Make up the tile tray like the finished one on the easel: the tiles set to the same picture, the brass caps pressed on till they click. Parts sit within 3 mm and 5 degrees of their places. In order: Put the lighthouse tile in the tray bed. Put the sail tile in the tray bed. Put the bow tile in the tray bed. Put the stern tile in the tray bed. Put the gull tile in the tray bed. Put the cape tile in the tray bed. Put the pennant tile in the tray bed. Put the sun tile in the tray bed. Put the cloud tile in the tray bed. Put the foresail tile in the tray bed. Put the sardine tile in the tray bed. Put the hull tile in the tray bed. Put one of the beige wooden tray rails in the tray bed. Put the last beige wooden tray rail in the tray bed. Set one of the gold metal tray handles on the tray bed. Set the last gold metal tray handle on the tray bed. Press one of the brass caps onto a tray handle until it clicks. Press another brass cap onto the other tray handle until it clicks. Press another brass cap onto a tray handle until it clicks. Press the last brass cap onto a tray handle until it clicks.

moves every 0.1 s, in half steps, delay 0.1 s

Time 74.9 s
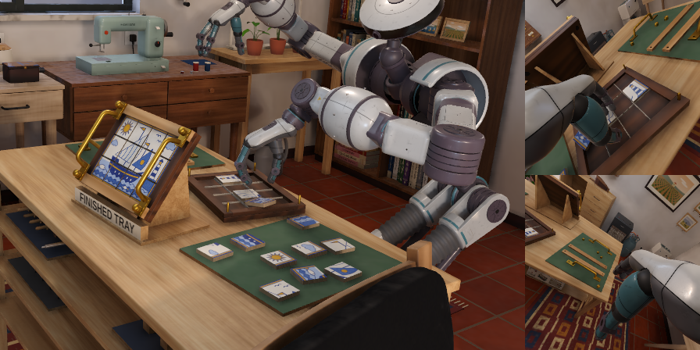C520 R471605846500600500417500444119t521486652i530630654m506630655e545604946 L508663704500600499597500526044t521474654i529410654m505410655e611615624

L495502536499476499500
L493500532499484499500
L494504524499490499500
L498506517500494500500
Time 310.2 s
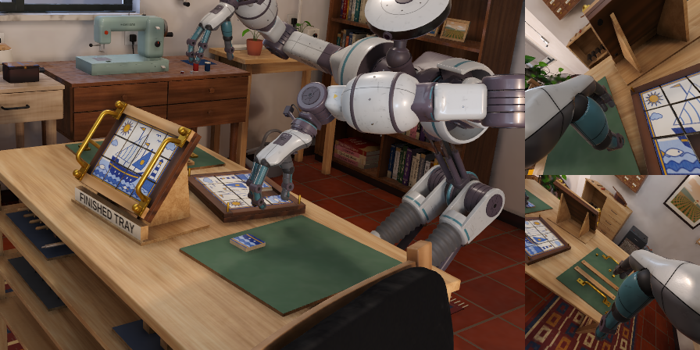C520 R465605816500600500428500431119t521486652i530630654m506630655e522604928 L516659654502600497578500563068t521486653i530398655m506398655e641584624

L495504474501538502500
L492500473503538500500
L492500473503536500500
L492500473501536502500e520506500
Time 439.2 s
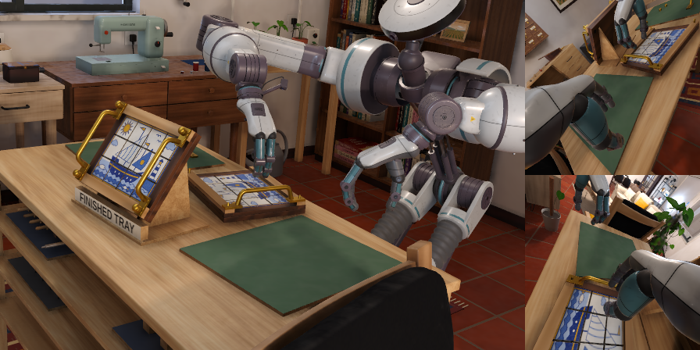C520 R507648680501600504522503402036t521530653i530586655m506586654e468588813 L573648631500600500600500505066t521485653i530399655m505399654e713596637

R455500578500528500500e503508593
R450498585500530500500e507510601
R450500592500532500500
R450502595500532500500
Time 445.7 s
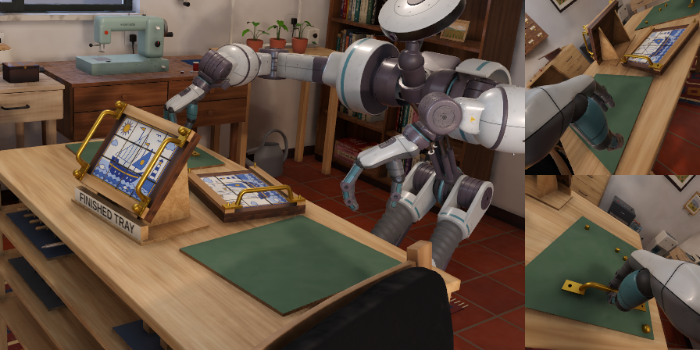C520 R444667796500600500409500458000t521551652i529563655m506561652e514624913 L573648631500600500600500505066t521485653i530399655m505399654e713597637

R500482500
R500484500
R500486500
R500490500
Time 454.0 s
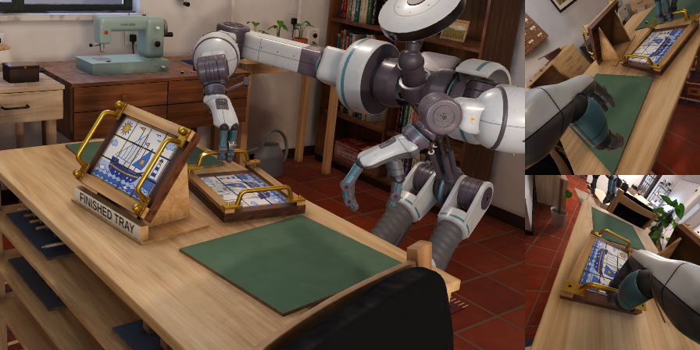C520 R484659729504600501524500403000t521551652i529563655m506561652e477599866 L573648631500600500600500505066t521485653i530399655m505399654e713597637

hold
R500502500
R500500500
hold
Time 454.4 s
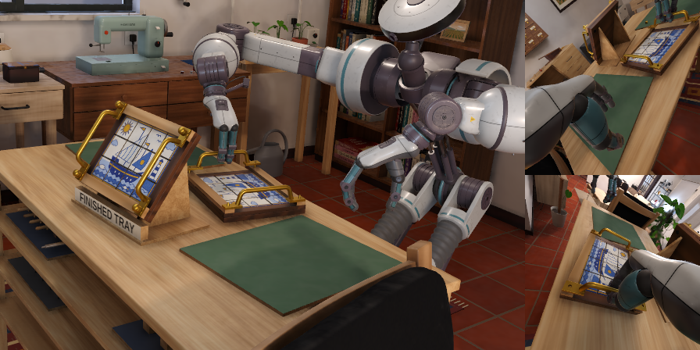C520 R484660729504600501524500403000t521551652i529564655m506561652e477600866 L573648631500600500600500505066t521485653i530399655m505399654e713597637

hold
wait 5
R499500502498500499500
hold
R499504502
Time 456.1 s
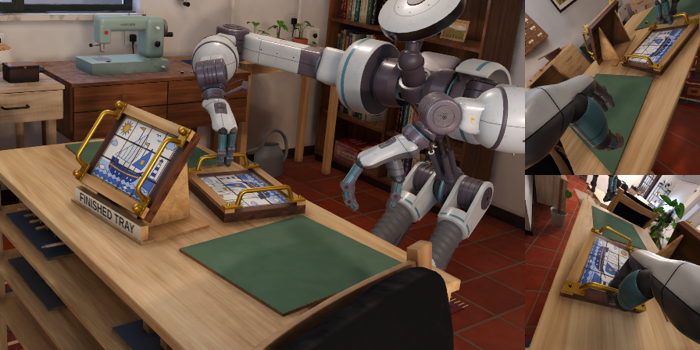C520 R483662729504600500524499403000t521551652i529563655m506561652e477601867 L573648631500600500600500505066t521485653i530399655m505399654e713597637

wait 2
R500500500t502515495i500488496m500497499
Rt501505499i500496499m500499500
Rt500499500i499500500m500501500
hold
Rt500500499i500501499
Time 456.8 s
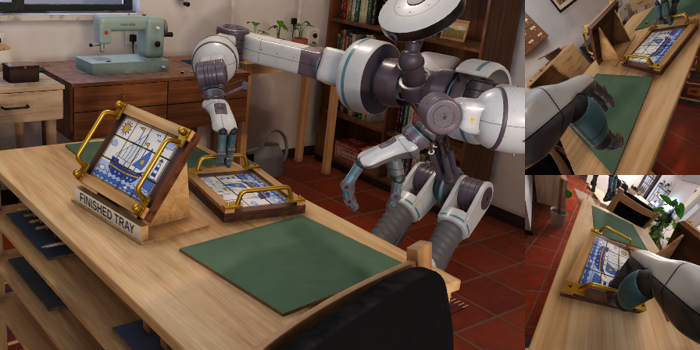C520 R483662729504600500524499403000t520549652i529565655m506562652e477601866 L573648631500600500600500505066t521485653i530399655m505399654e713597637

Rt500500499i500501500m500502500
Rt500498500i500504500m500504500
Rt500493501i500511501m500509501
Rt501489501i500511499m500513501
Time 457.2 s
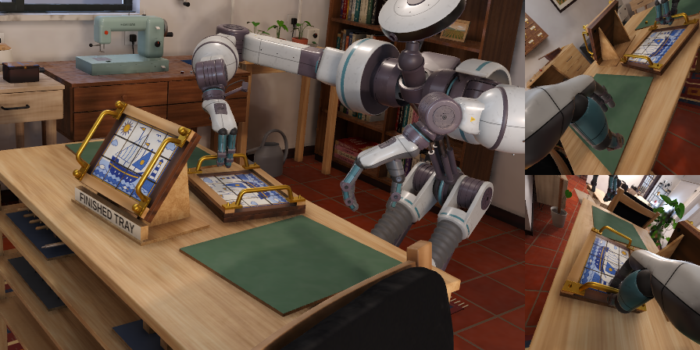C520 R483662729504600500524499403001t520547652i529570655m506566652e477601867 L573648631500600500600500505066t521485653i530399655m505399654e713597637

Rt501486501i500512500m500514502
Rt501486500i500510499m500514501
Rt500490500i500508500m500510501
Rt500495500
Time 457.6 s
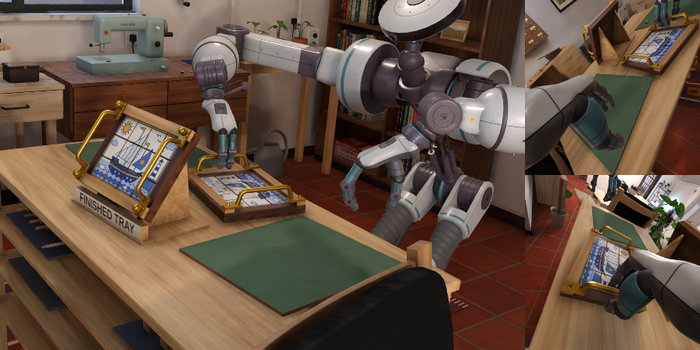C520 R483662729504600500524499403033t521530653i529584654m506584654e477601867 L573648631500600500600500505066t521485653i530399655m505399654e713597637

Rt500499500
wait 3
R500496500
R500492500
R502486501
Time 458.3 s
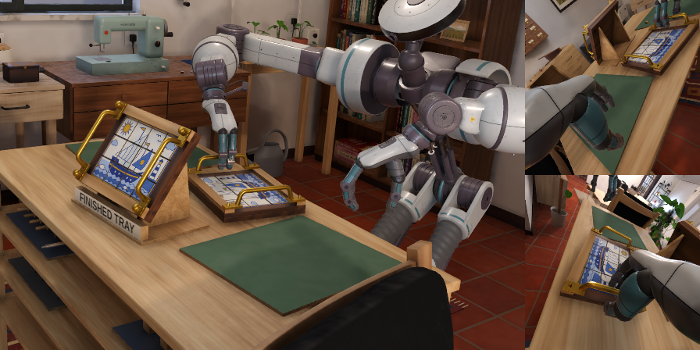C520 R483662729504600500524499403036t521529653i529585655m506586654e477601867 L573648631500600500600500505066t521485653i530399655m505399654e713597637

R502482501
R500476500
R500468500
R500462500
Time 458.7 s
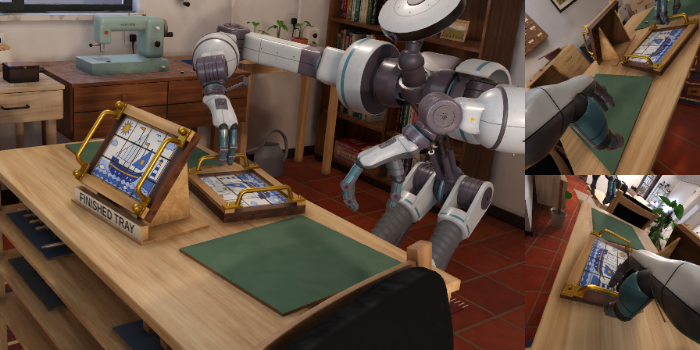C520 R483657729504600500524499403036t521529653i529585655m506586654e477600867 L573648631500600500600500505066t521485653i530399655m505399654e713597637

R500462503
R497468508
R492476514
R487486525
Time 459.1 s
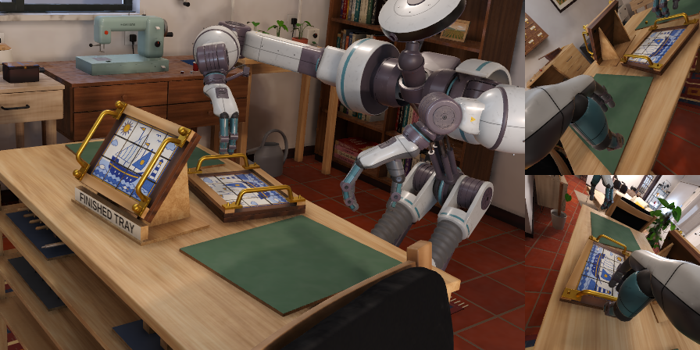C520 R483650731504600500524499403036t521529653i529585655m506586654e478598868 L573648631500600500600500505066t521485653i530399655m505399654e713597637

R484494537
R479500547500502500500
R474502555
R470500564
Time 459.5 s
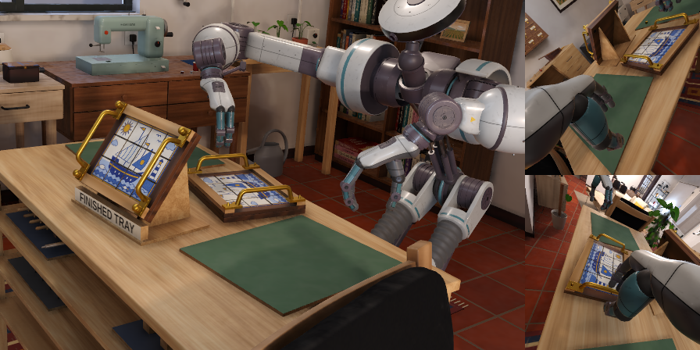C520 R480649738504600500523499403036t521529653i529585655m506586654e481601874 L573648631500600500600500505066t521485653i530399655m505399654e713597637

R467500572500502500500
R461498580499502502500
R456498587
R454502590500502500500
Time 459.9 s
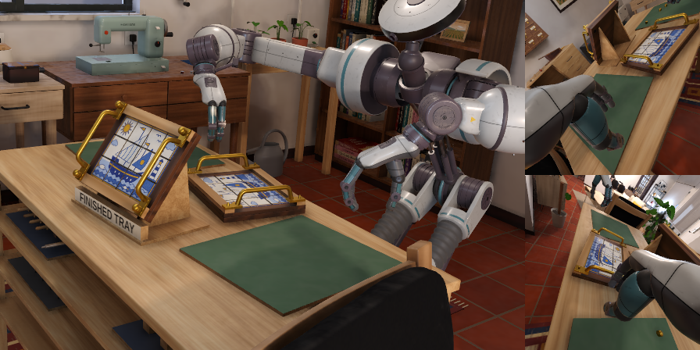C520 R471649755503600498522498402036t521529653i529585655m506586654e490609890 L573648631500600500600500505066t521485653i530399655m505399654e713597637

R456504591500502500500
R454502593502502501500e545528551
R450498595502502501500e543524547
R453498594502502501500e540524538
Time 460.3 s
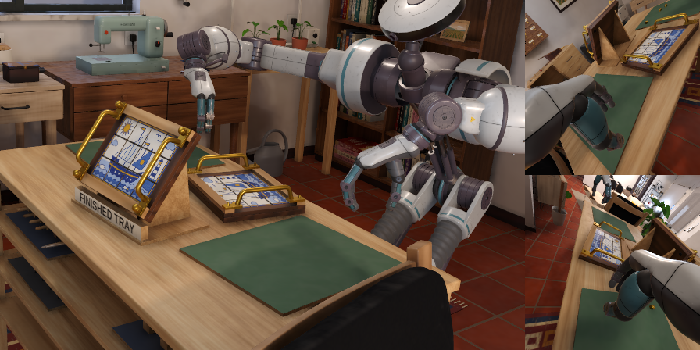C520 R463649772503600497521497402036t521529653i529585655m506586654e498615899 L573648631500600500600500505066t521485653i530399655m505399654e713597637

R457502592502502501500e537526534
R457498589500502503500e537522531
R456500591502502501500e534520529
R455500588502502501500e528518522
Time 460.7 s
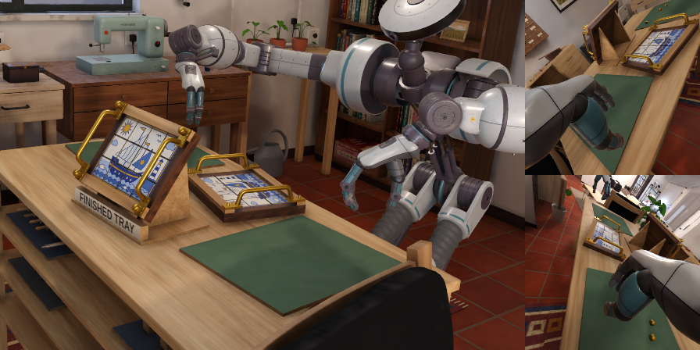C520 R453649792502600497519496402036t521529653i529585655m506586654e507620907 L573648631500600500600500505066t521485653i530399655m505399654e713597637

R455502585502504501500e525516517
R456500579e521512515
R461506576500502500500e518510513
R467512567e515510510
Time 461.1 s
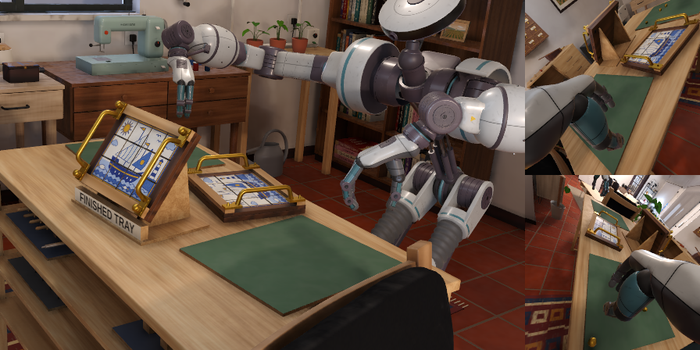C520 R444649811501600496517496402036t521529653i529585655m506586654e513624911 L573648631500600500600500505066t521485653i530399655m505399654e713597637

R470516557
R476528544
R484534533
R491538520
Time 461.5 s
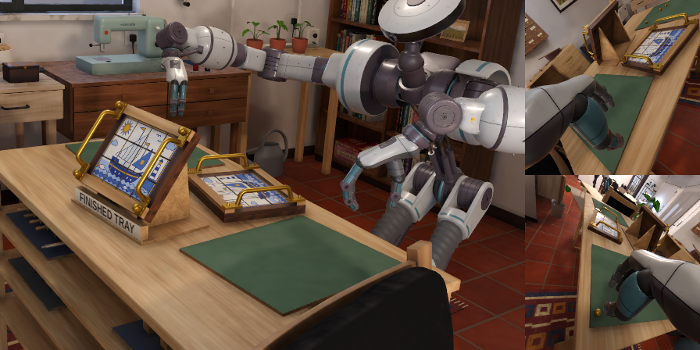C520 R437654824501600496517495402036t521529653i529585655m506586654e516626914 L573648631500600500600500505066t521485653i530399655m505399654e713597637

R494540513
R498538506
R502536504
R502532501
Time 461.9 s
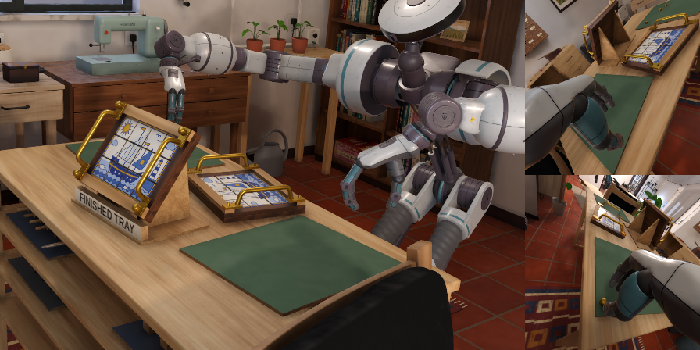C520 R436662826501600496517496402036t521529653i529585655m506586654e518628915 L573648631500600500600500505066t521485653i530399655m505399654e713597637

R502528501e507496505
R500524500
R500520500
R500518500
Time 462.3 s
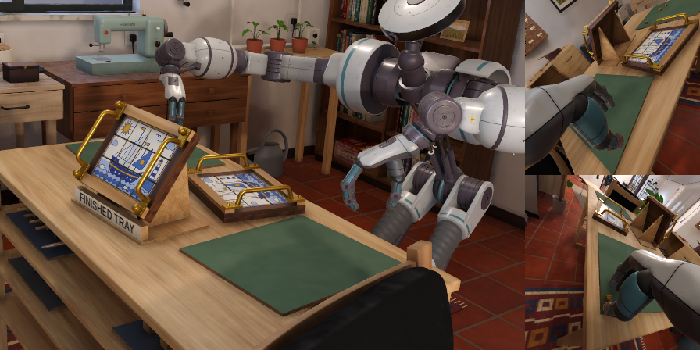C520 R436668827501600496517496402036t521529653i529585655m506586654e519627915 L573648631500600500600500505066t521485653i530399655m505399654e713597637

R500514500
R500510500
R500506500
R500504500
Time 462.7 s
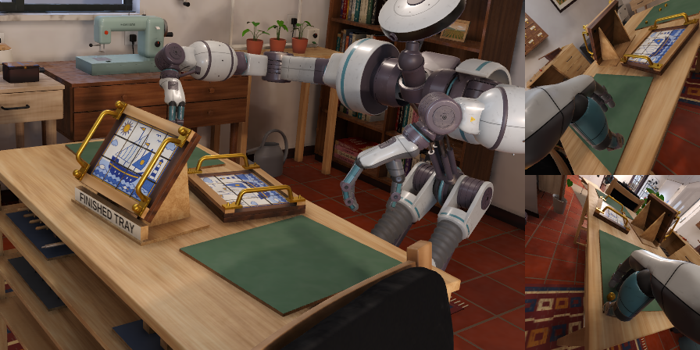C520 R436671827501600496517496401036t521529653i529585655m506586654e519628915 L573648631500600500600500505066t521485653i530399655m505399654e713597637

hold
hold
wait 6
R500502500
hold
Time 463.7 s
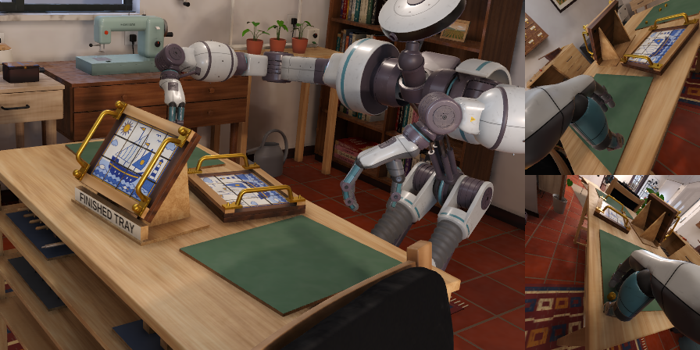C520 R436671827501600496517496402036t521529653i529585655m506586654e519628915 L573648631500600500600500505066t521485653i530399655m505399654e713597637

R500504500
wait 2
R499504502
hold
Rt500500501
R500504500
hold
Rt500502500i500498500m500498500
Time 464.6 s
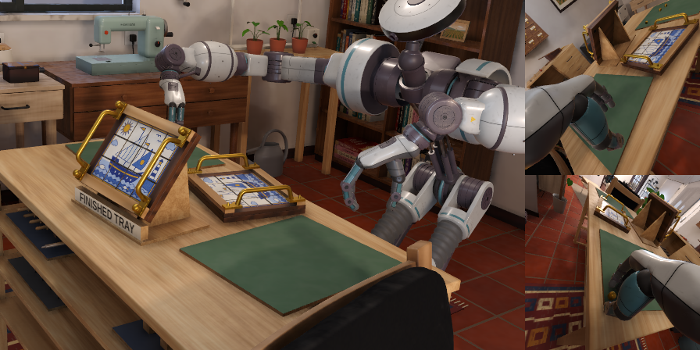C520 R436671827501600497517496401035t521530653i529585655m506586654e519628915 L573648631500600500600500505066t521485653i530399655m505399654e713597637

Rt500505500i500495500m500495500
Rt500506500m500495500
Ri500495500m500495500
Rt500507499i500495500m500495500
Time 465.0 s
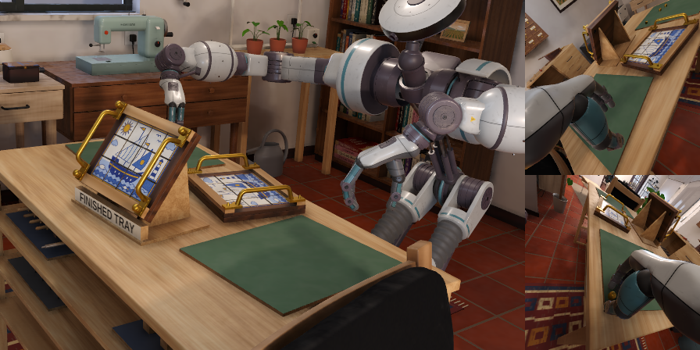C520 R436671827501600497517497401028t521532654i529580655m506580655e519628915 L573648631500600500600500505066t521485653i530399655m505399654e713597637

Rt500508499i500495500m500495500
Ri500495500m500495500
Rt500508499i500495500m500495500
Rt500509499i500495500m500495500
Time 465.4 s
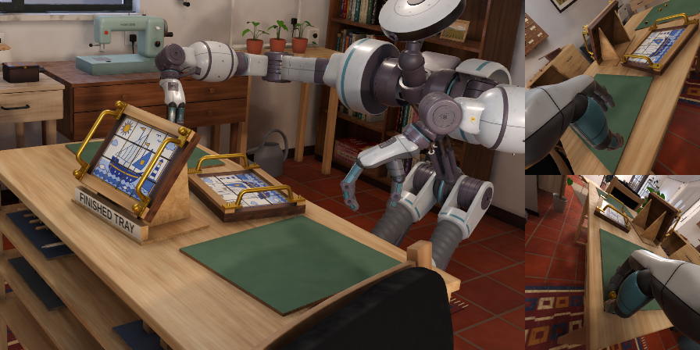C520 R436671827501600497517497401021t521533654i529575655m506575655e519628915 L573648631500600500600500505066t521485653i530399655m505399654e713597637

Ri500494500m500495500
Rt500509499i500494500m500495500
Rt500509499i500494500m500494500
Rt500510499
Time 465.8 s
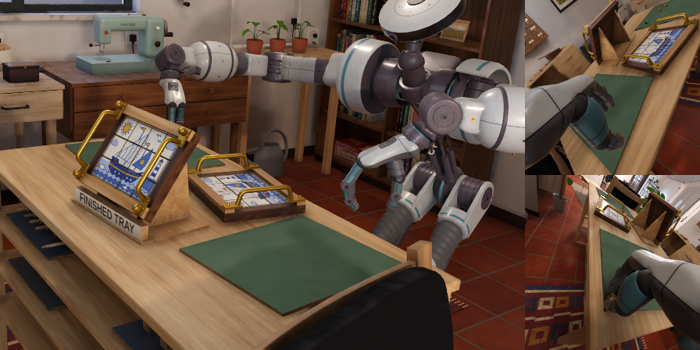C520 R436671827501600497517497401012t521536654i529568655m506568655e519628915 L573648631500600500600500505066t521485653i530399655m505399654e713597637

Rt500508498i500497499m500499499
Rt501512496i500495497m500499498
Rt501517495i500493497m501497498
hold
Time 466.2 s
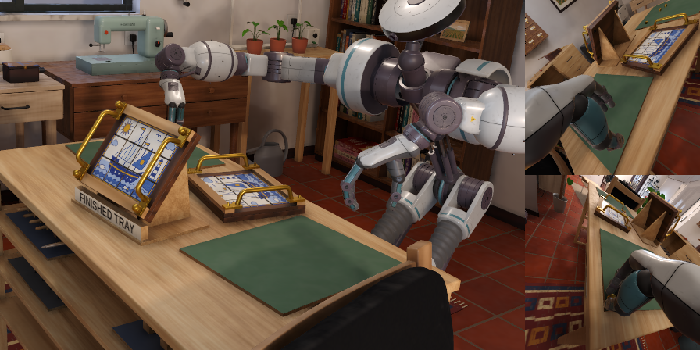C520 R436671827501600497517497401008t521538654i530566654m506567654e519628915 L573648631500600500600500505066t521485653i530399655m505399654e713597637

hold
R500504497t501516496m500496498
hold
R500502497i500493497
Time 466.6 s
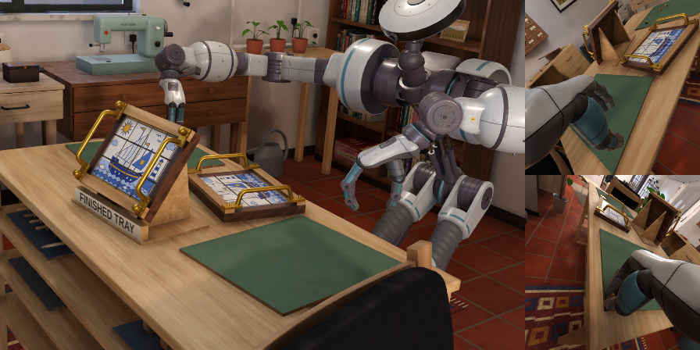C520 R436671827501600497517497401008t521538654i530566655m506567654e519628915 L573648631500600500600500505066t521485653i530399655m505399654e713597637

hold
R501500498
R500498500
R500496500t501513497i499495498
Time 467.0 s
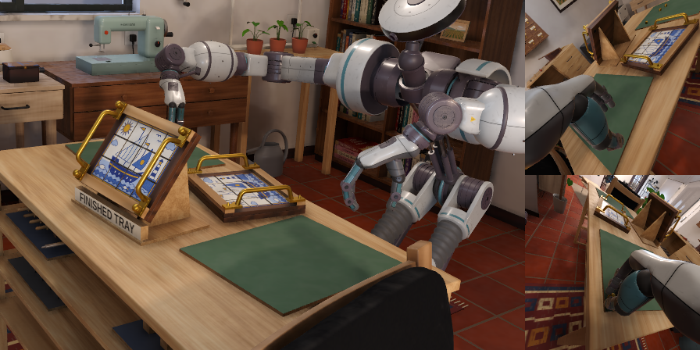C520 R436671827501600497517496401007t521540654i531565654m506568655e519628915 L573648631500600500600500505066t521485653i530399655m505399654e713597637

R500494500t501510498
R502494501
R502492501t501510497
R500490500
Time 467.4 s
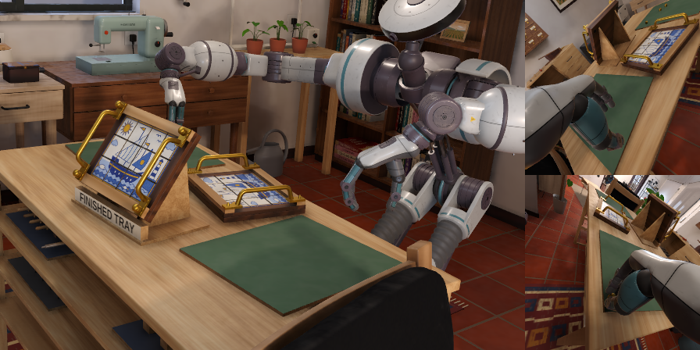C520 R436670827501600496517496402007t521539654i530566654m506568655e519628915 L573648631500600500600500505066t521485653i530399655m505399654e713597637

R498490499
R498494499
hold
R500498500
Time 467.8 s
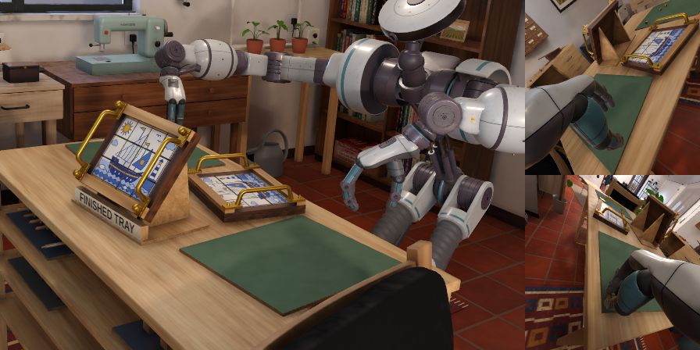C520 R436669827501600496517496402007t521539654i530566654m506568655e519628915 L573648631500600500600500505066t521485653i530399655m505399654e713597637

hold
hold
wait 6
R500496500
R500492500
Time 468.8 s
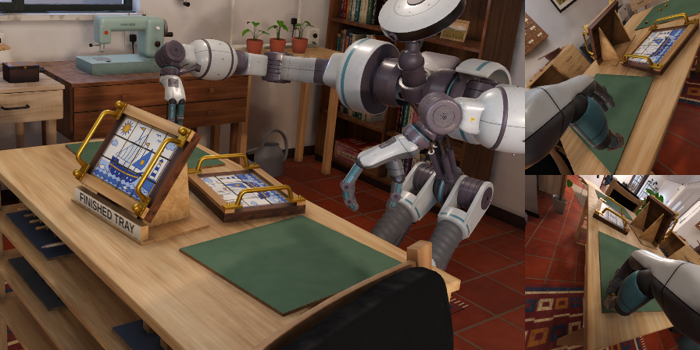C520 R436668827501600496517496401007t521539654i530566654m506568655e519628915 L573648631500600500600500505066t521485653i530399655m505399654e713597637

R500488500
R500484500
R501478498
R501472498
